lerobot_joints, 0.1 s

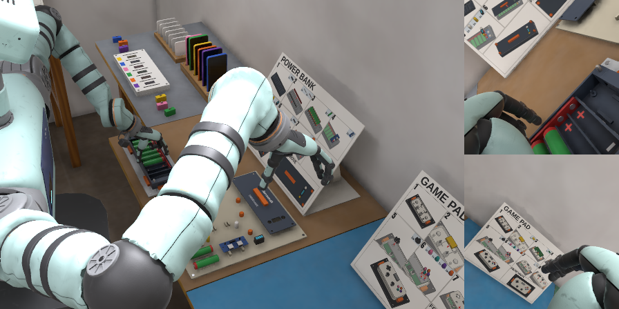R joints 112 80 -77 110 -120 95 -151, 478 -222 489, 0 0 -100, 100 0 0, 81, tips 13 -10 103, 18 89 104, 3 89 105. L joints 14 92 -66 118 8 -41 117, 309 442 35, 0 0 -100, -98 -21 0, 52, tips 13 4 105, 13 -83 105, 5 -37 59. Torso joints 315. Base. Camera 217 -818 1064, 20 75 -63, 97 -24 2
{"right_j1.pos": 111.5, "right_j2.pos": 79.7, "right_j3.pos": -76.8, "right_j4.pos": 110.2, "right_j5.pos": -119.7, "right_j6.pos": 94.7, "right_j7.pos": -151.4, "right_grip.pos": 100, "right_thumb_x.pos": 12.6, "right_thumb_y.pos": -10.3, "right_thumb_z.pos": 103.3, "right_index_x.pos": 17.8, "right_index_y.pos": 89.0, "right_index_z.pos": 104.3, "right_middle_x.pos": 3.4, "right_middle_y.pos": 89.5, "right_middle_z.pos": 105.3, "left_j1.pos": 13.7, "left_j2.pos": 92.4, "left_j3.pos": -65.7, "left_j4.pos": 117.8, "left_j5.pos": 7.7, "left_j6.pos": -40.7, "left_j7.pos": 117.3, "left_grip.pos": 64, "left_thumb_x.pos": 13.0, "left_thumb_y.pos": 4.3, "left_thumb_z.pos": 104.5, "left_index_x.pos": 13.1, "left_index_y.pos": -82.7, "left_index_z.pos": 105.4, "left_middle_x.pos": 5.5, "left_middle_y.pos": -37.1, "left_middle_z.pos": 59.3, "t1.pos": 315.1, "forward.pos": 0.0, "left.pos": 0.0, "turn_left.pos": 0.0}

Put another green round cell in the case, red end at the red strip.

{"right_j1.pos": 111.5, "right_j2.pos": 79.7, "right_j3.pos": -76.8, "right_j4.pos": 110.2, "right_j5.pos": -119.7, "right_j6.pos": 94.7, "right_j7.pos": -151.4, "right_grip.pos": 100, "right_thumb_x.pos": 12.6, "right_thumb_y.pos": -10.2, "right_thumb_z.pos": 103.3, "right_index_x.pos": 17.8, "right_index_y.pos": 89.0, "right_index_z.pos": 104.3, "right_middle_x.pos": 3.4, "right_middle_y.pos": 89.5, "right_middle_z.pos": 105.3, "left_j1.pos": 13.9, "left_j2.pos": 92.7, "left_j3.pos": -65.7, "left_j4.pos": 118.5, "left_j5.pos": 8.3, "left_j6.pos": -41.3, "left_j7.pos": 117.2, "left_grip.pos": 64, "left_thumb_x.pos": 13.1, "left_thumb_y.pos": 3.7, "left_thumb_z.pos": 104.5, "left_index_x.pos": 13.2, "left_index_y.pos": -82.3, "left_index_z.pos": 105.4, "left_middle_x.pos": 5.5, "left_middle_y.pos": -36.8, "left_middle_z.pos": 61.8, "t1.pos": 315.1, "forward.pos": -0.1, "left.pos": 0.0, "turn_left.pos": 0.0}
